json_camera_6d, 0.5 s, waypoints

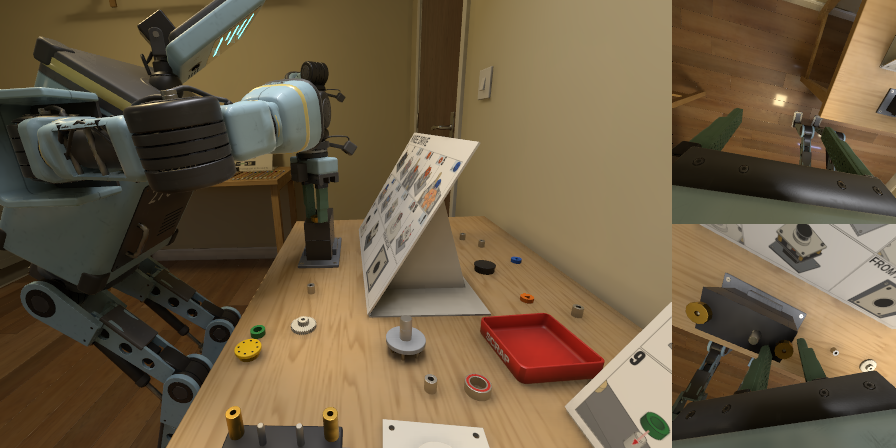R -42 -21 673, 5 95 31, 59 22 -77, 37. L -61 -294 1087, 5 95 30, -5 31 -95, 110. Base. Camera 297, -5 -95 -30
{"right": {"position": [-0.042, -0.021, 0.673], "rotation": [0.804, -0.220, 0.553, 0.593, 0.224, -0.774], "gripper": 0.037}, "left": {"position": [-0.061, -0.294, 1.087], "rotation": [0.998, -0.027, -0.065, -0.053, 0.306, -0.951], "gripper": 0.110}, "base": [0.000, 0.000, 0.000]}

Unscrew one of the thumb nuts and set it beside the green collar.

{"right": {"position": [-0.042, -0.021, 0.673], "rotation": [0.804, -0.220, 0.553, 0.593, 0.223, -0.773], "gripper": 0.017}, "left": {"position": [-0.061, -0.294, 1.087], "rotation": [0.998, -0.027, -0.065, -0.053, 0.306, -0.951], "gripper": 0.110}, "base": [0.000, 0.000, -0.001]}
